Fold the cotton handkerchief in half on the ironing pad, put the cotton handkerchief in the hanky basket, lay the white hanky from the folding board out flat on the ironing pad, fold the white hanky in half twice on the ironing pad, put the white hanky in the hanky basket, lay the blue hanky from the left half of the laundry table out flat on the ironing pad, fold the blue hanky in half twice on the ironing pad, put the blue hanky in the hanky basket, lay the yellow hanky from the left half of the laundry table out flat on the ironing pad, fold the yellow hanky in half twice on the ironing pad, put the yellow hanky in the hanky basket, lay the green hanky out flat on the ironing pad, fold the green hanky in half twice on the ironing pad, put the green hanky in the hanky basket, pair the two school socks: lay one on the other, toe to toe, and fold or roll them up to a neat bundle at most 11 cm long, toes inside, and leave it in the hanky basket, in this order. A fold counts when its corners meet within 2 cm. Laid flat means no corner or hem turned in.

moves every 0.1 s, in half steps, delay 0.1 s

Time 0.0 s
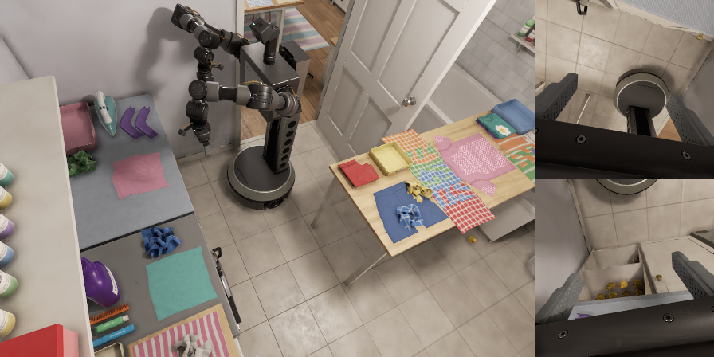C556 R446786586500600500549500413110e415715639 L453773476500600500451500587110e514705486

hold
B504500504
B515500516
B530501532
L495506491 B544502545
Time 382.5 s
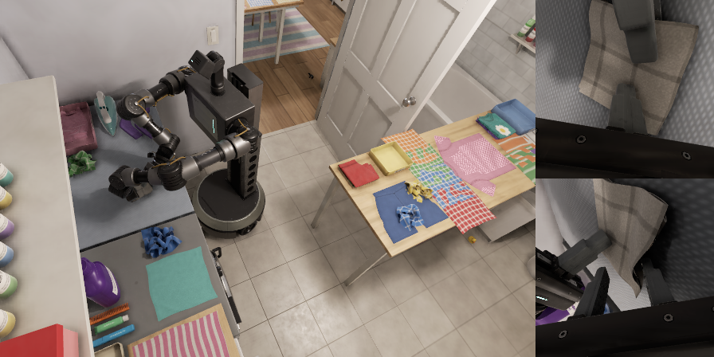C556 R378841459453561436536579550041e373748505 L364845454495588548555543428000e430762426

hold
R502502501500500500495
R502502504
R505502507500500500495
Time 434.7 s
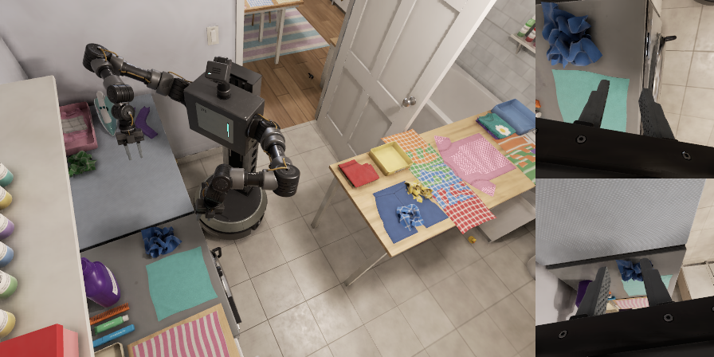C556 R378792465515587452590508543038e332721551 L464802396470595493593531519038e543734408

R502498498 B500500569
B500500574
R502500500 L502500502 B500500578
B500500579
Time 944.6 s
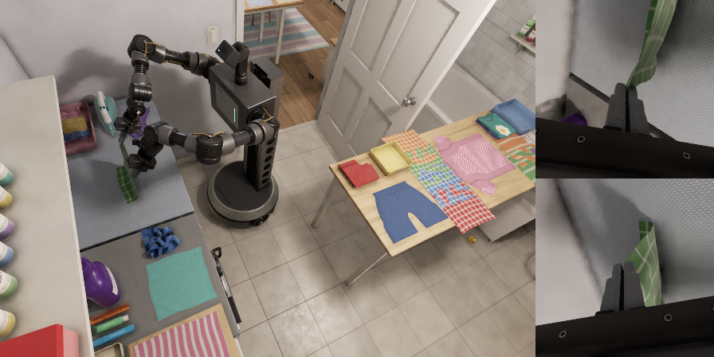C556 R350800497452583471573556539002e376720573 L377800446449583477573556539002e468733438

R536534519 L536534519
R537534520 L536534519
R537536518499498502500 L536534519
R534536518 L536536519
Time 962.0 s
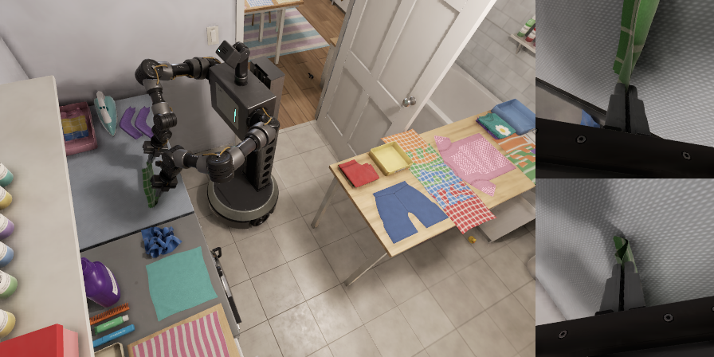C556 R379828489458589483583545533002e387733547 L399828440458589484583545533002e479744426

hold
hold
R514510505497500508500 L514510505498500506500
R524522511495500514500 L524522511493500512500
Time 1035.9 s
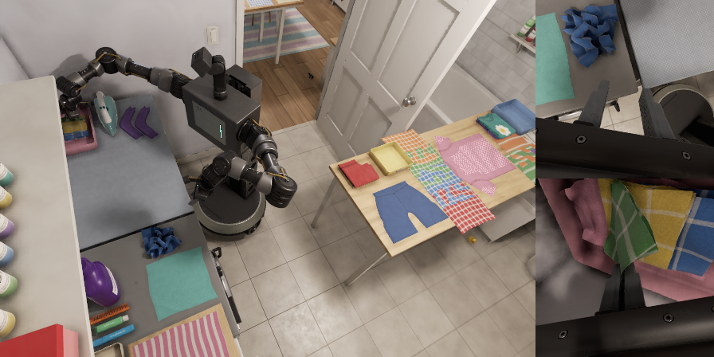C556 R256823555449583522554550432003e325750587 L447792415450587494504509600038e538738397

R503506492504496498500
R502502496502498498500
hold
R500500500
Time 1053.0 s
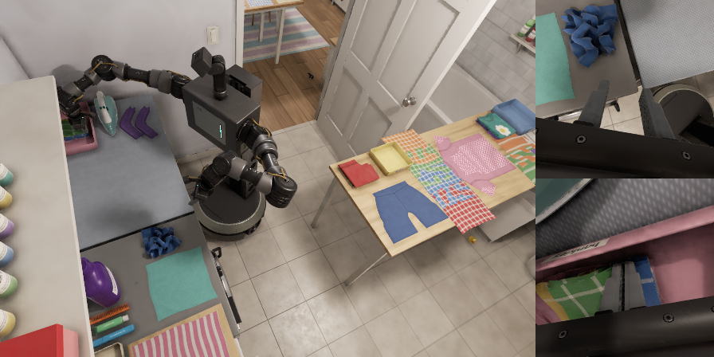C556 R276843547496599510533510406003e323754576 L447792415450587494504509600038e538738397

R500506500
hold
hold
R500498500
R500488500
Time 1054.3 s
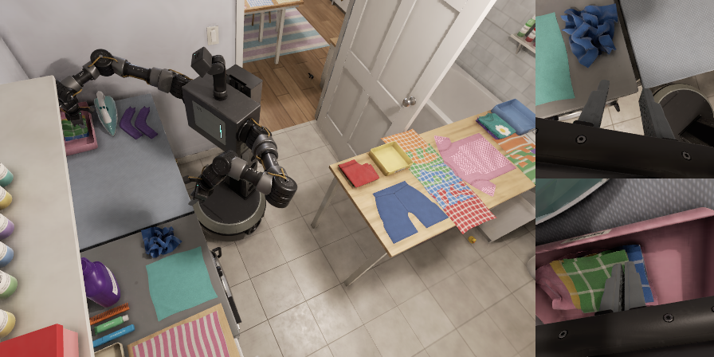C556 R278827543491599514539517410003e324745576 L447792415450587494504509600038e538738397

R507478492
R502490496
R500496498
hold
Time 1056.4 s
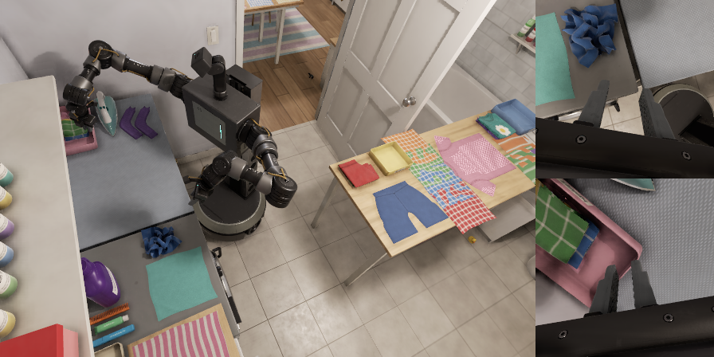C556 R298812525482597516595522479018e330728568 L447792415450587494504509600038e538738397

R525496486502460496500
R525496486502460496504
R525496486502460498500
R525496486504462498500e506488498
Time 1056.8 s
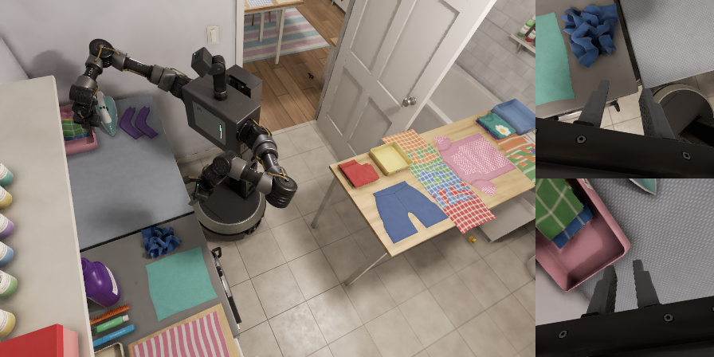C556 R303812521479597513597520511022e330727569 L447792415450587494504509600038e538738397

R525498486504462496500e506486498
R527498486504462496503
R527498486502462496500
R525500486502462496500
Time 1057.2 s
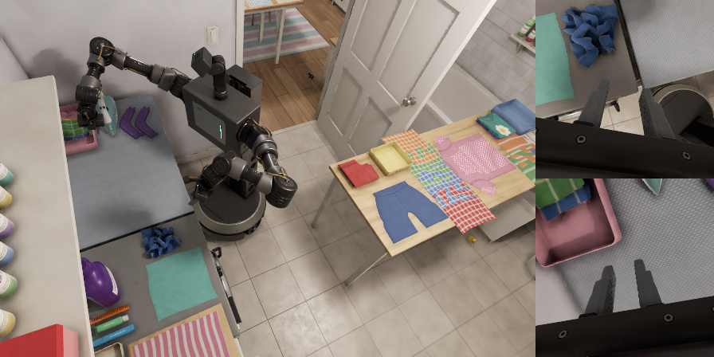C556 R308811519477597510592518534025e331725568 L447792414450587494504509600038e538737397

R525500486502462498500
R527502486502460498504
R527502486502460496500
R525502488502462496500
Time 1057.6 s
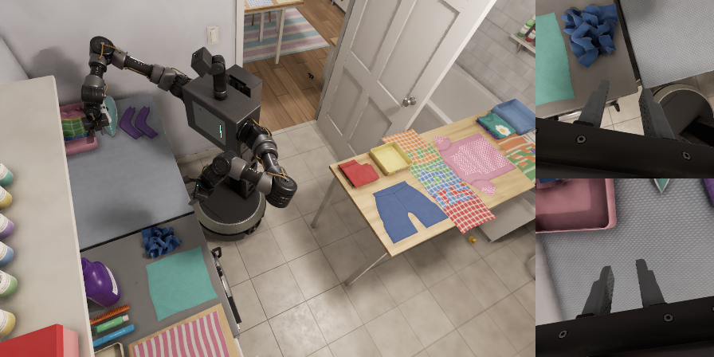C556 R313811515477597505579516559029e332724569 L447792415450587494504509600038e538738397

R525504488502462496500
R527504488502462496504e502496500
R527504486502462496500e504492498
R527502486502460498500
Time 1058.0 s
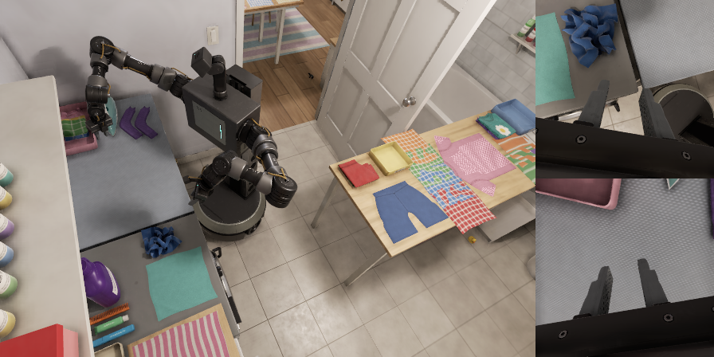C556 R318812513479598501561513578033e332724569 L447792415450587494504509600038e538738397

R527502486502462498500
R527504488502462498500
R525506488502462496500
R525506488502460496503
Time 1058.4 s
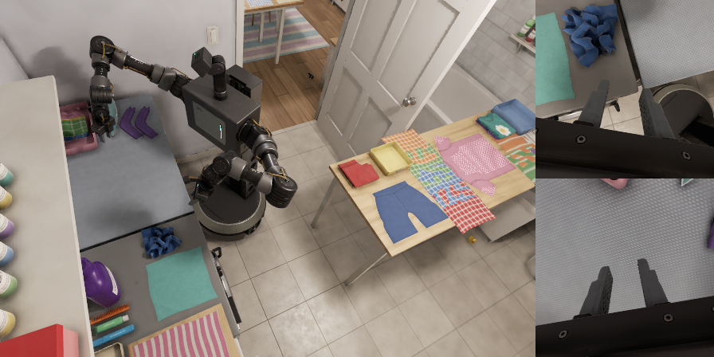C556 R325813510481598496534510594033e332724569 L447792415450587494504509600038e538738397

R525506490502460498500
R523506490504460498500
R523508490504462500500
R521508489504462500500e492514493
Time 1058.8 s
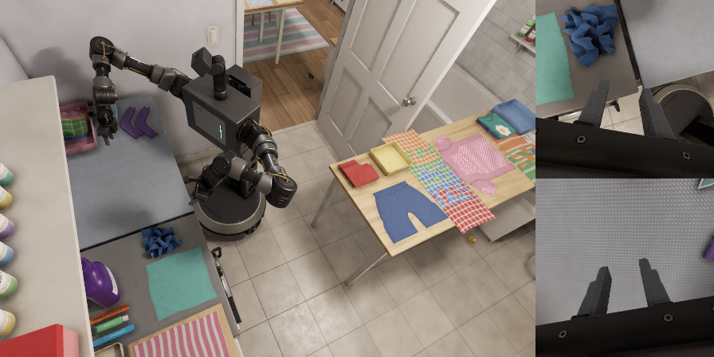C556 R329814507484598494509508599036e332724568 L447792415450587494504509600038e538738397

R521510491502462500500
R518510493502462500500
R518510493504462500500
R521510491504462500500
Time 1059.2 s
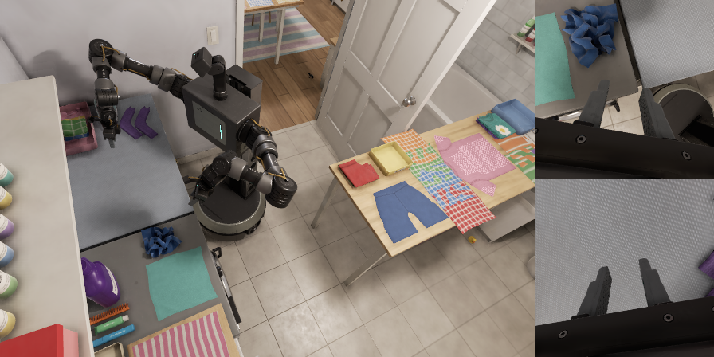C556 R334816505486599491479505598036e330727566 L447792415450587494504509600038e538738397

R521510489504462500500
R521510491504462500500
R521510491504460500500
R521510491502460500500
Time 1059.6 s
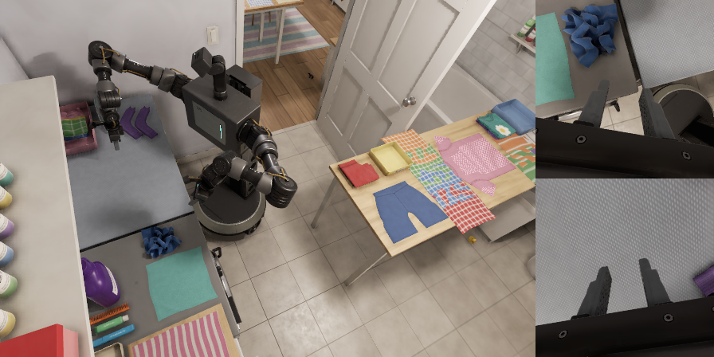C556 R337818504487599491456502590036e330727564 L447792414450587494504509600038e538738397

R518510493502464500500e501498490
R516508495502470500500
R512506495502476500500
R508504497502484500500e496512496
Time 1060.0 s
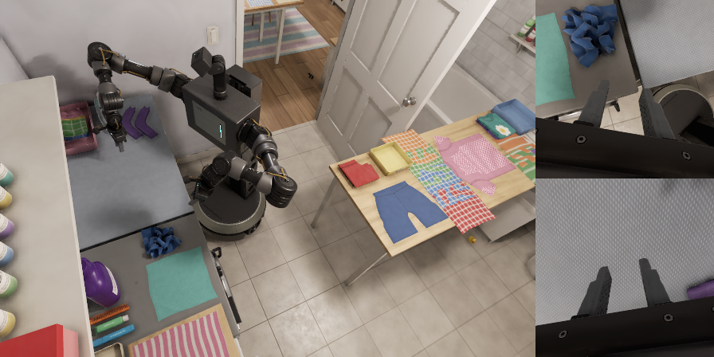C556 R341820502490599490434501575036e330727562 L447792415450587494504509600038e538737397

R504502498500492500500
hold
R500500500500500500500
hold
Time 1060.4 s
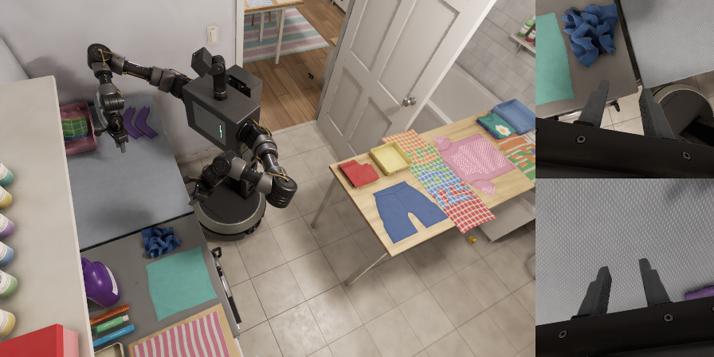C556 R342821501490599490428500570036e330729561 L447792415450587494504509600038e538738397

hold
B496500499
B485500494
B471500488
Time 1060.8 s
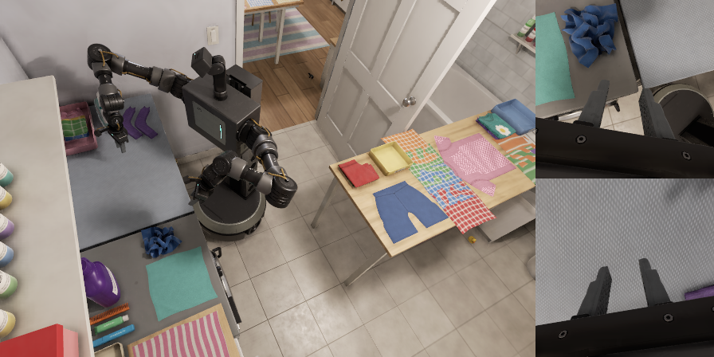C556 R343821502490599490429500570036e331729564 L447792415450587495504508600038e539738399

B457501483
B448501479
B444501479
L500500500 B445501480
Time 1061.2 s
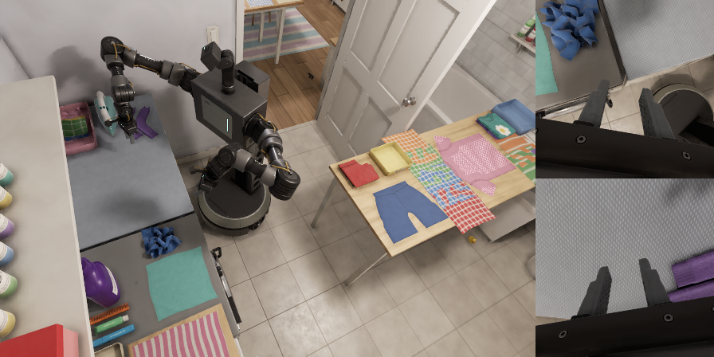C556 R354821525490599490432500574036e347729589 L454792433450587497509509599038e545738412

R498500498 B452501481
R498500496 B463501486
L498502496 B476500492
hold
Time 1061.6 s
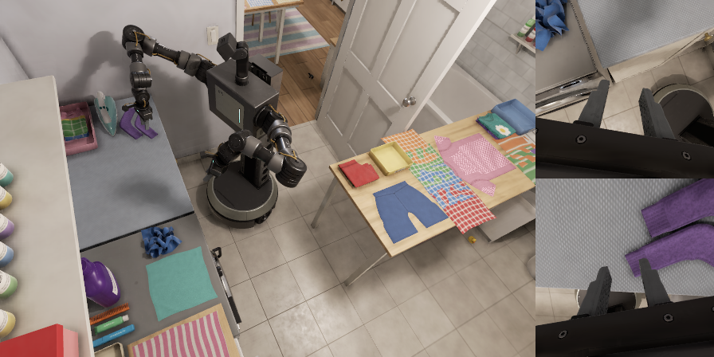C556 R365820545489599491436500577036e358729605 L460792448450586499514509599038e549738421

hold
hold
hold
hold
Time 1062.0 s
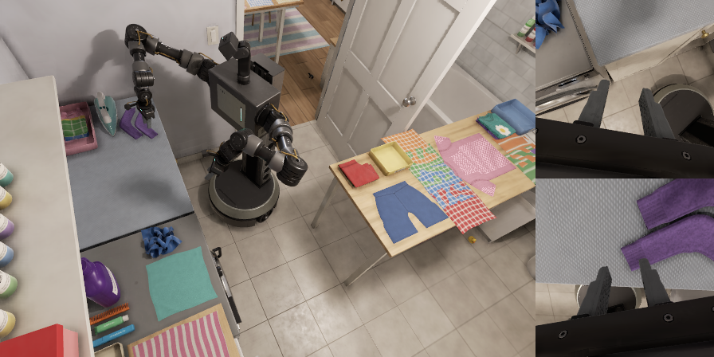C556 R365821546489599491436500577036e360729607 L461792448450587500514508599038e550738422

hold
hold
hold
hold
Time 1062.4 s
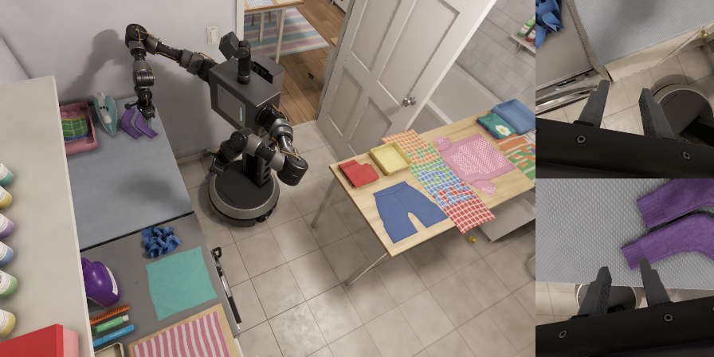C556 R366821546489599491436500577036e360729607 L461792449450587500514509599038e550738422

hold
hold
E512503
E538508
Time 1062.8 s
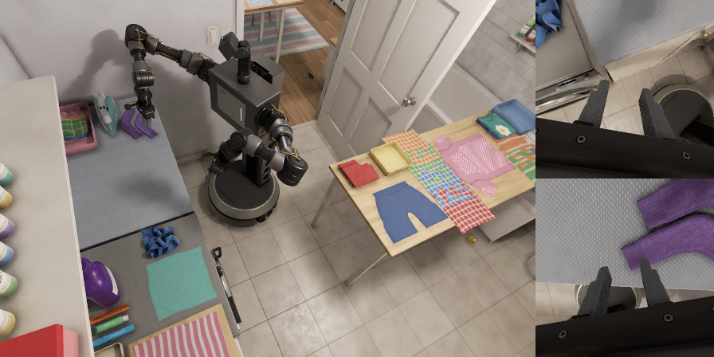C556 R366821546489599491436500577036e360729607 L461792449450587500514509599038e550738422

E570515
E591519
E593520
E573516
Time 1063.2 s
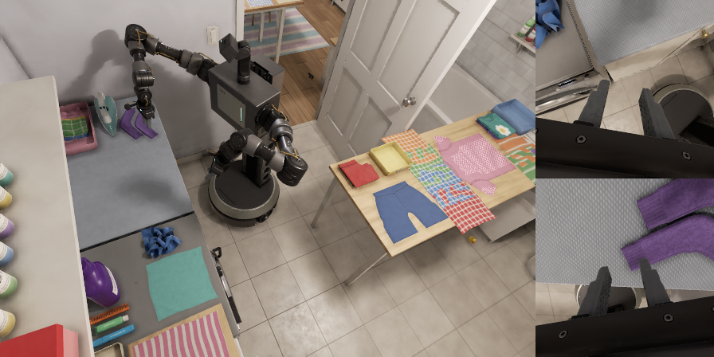C556 R366821546489599491436500577036e360729607 L461792449450587500514509599038e550738422

hold
hold
hold
hold
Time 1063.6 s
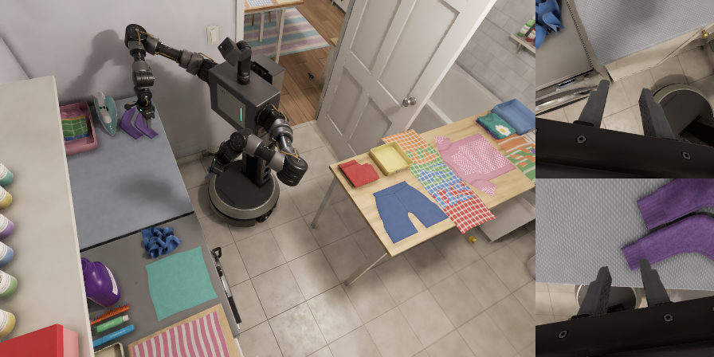C556 R366821546489599491436500577036e360729607 L461792449450587500514509599038e550738422

hold
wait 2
R501510503503496499500
R502522505504492497500
R501534507507490495500
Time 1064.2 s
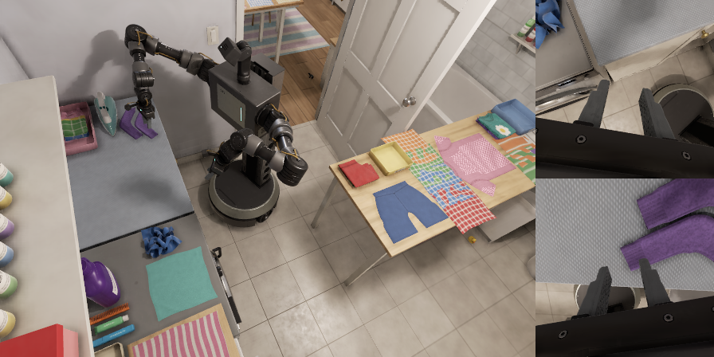C556 R366822547490599492435500576036e360729607 L461792449450587500514509599038e550738422

R500538509507488495500
R500544509510484494500
R502544510510484494500e486540487
R502544510509486495500e486542487
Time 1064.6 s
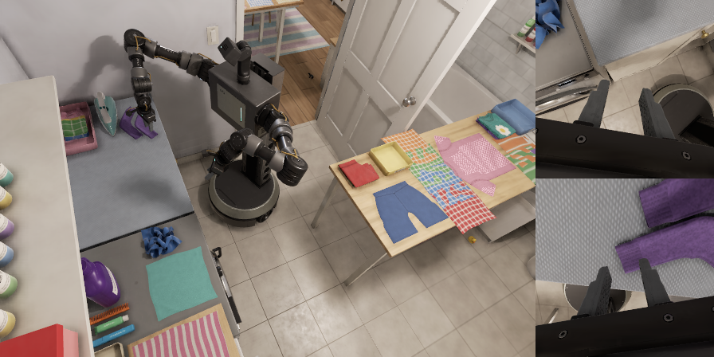C556 R366830548495600497428498569036e358734605 L461792449450587500514509599038e550738422

R500542509507488495500
R501544507
R502544505503496499500
R502540505
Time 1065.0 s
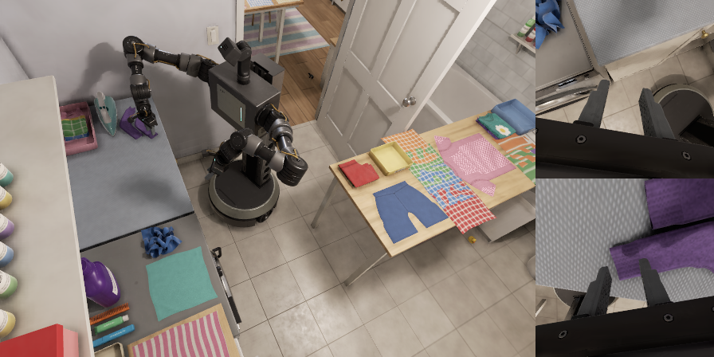C556 R366839550498600501423498564036e355741602 L461792449450587500514509599038e550738422

R501536503500498500505
R502526501
R500518500
R500508500500502500497
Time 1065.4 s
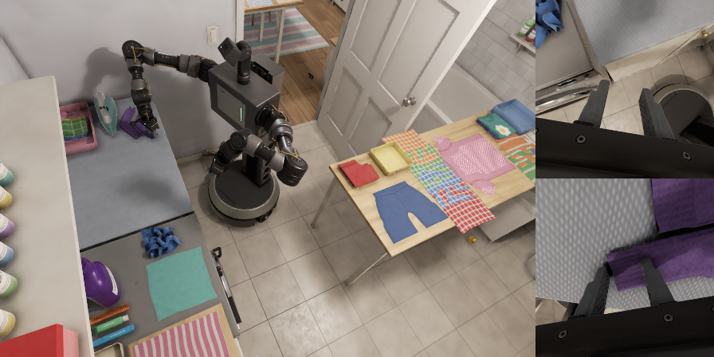C556 R367846551498600502422497563041e354746600 L461792449450587500514509599038e550738422

hold
hold
R500502500500500500495
hold
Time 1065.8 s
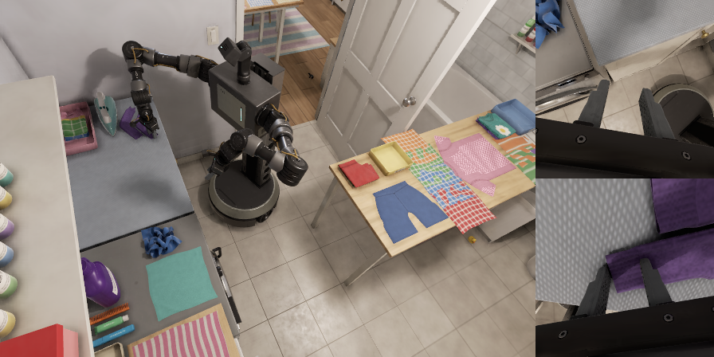C556 R367847551498600502423497564033e354747600 L461792449450587500514509599038e550738422

hold
hold
R500502500498500499495
hold
R500502500500500500497
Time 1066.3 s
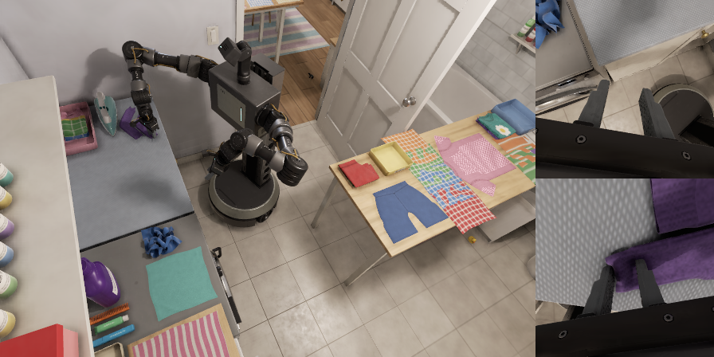C556 R367847551498600502423497564028e354747600 L461792449450587500514509599038e550738422

hold
hold
hold
R500502500498500499496
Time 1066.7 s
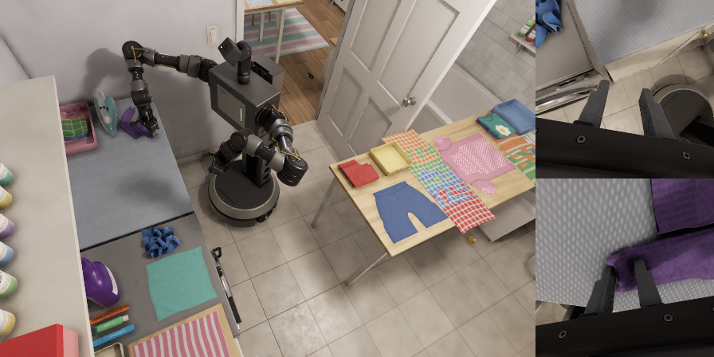C556 R366847551498600502423497564025e354747600 L461792449450587500514509599038e550738422

hold
hold
hold
R502502501500500500495
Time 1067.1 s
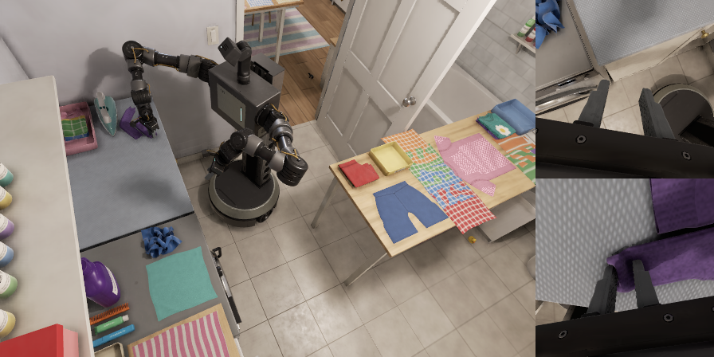C556 R366847551498600501423497564021e354747600 L461792449450587500514509599038e550738422

hold
hold
R500502500
R500502500501500498495
hold
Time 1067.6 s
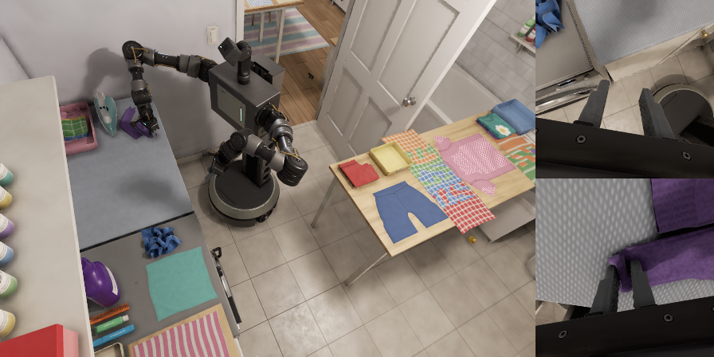C556 R367846551497600501423497564016e354747600 L461792449450587500514509599038e550738422

R500502500500500500497
hold
R500502500500500500497
hold
